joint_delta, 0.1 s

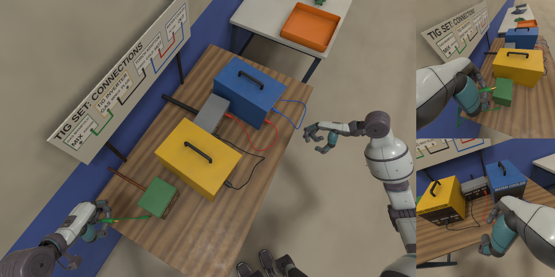R joints 18 42 12 116 76 -92 32, 532 -326 270, -24 61 -75, 97 10 -23, 19, tips 24 31 133, 25 86 135, 9 55 94. L joints 39 75 -9 96 100 -81 -4, 584 524 411, -15 -27 -95, -93 36 5, 0, tips 24 -43 133, 28 -70 135, 9 -56 79. Torso joints 560. Base. Camera 400 251 1211, 35 -18 -92, -43 -90 0

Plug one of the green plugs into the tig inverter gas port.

L523515502526479513619500t504480489i503518489m500500500
